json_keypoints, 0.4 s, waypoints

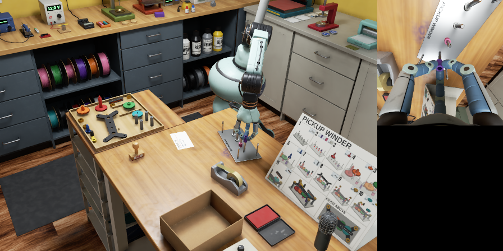R 180 -655 897, 0 0 -100, 74 68 0, 10, tips 0 -13 146, 11 6 147, -11 6 146. Base. Camera 558 -1913 1824, -38 74 -56, 89 46 1
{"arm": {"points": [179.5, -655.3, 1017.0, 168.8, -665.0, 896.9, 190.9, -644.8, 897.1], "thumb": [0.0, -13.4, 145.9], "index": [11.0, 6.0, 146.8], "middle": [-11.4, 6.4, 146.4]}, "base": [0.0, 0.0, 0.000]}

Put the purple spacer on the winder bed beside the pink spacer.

{"arm": {"points": [180.0, -654.9, 1011.6, 172.9, -661.3, 891.5, 187.7, -647.8, 891.6], "thumb": [-1.0, -1.6, 139.9], "index": [0.7, -0.6, 141.3], "middle": [0.2, -2.2, 139.4]}, "base": [-0.5, 0.4, 0.000]}
